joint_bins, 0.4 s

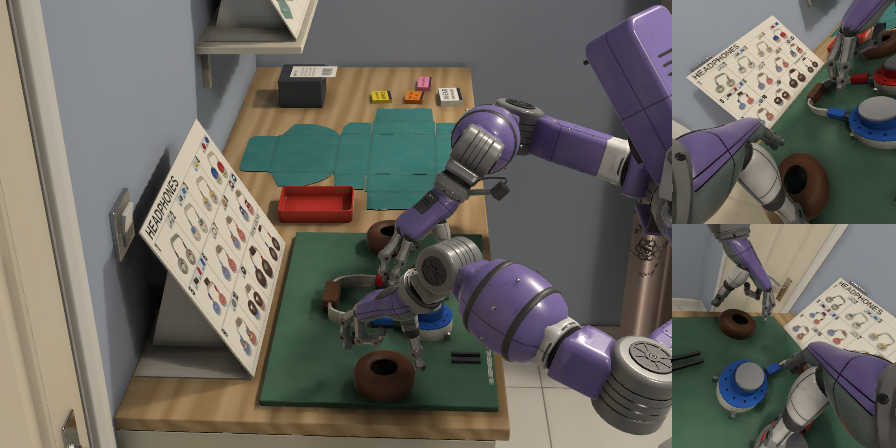R joints 130 31 -77 107 72 -78 50, 531 6 87, 2 2 -100, 88 47 2, 96, tips 15 -12 123, 24 106 124, 7 106 125, -10 40 66. L joints 132 58 -85 99 88 -65 16, 585 215 74, 3 -1 -100, -89 45 -3, 96, tips 15 12 123, 23 -104 125, 7 -106 125, -10 -41 66. Torso joints 353. Base. Camera 537 1467 988, 8 -87 -48, -100 -8 -3

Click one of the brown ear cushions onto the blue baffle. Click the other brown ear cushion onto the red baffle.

122 160 132 128 138 135 95 255 128 128 128 128 128 128 128 128 128 128 128 128 125 129 127 130 126 131 129 255 128 128 128 128 128 128 128 128 128 128 128 128 130 128 128 128
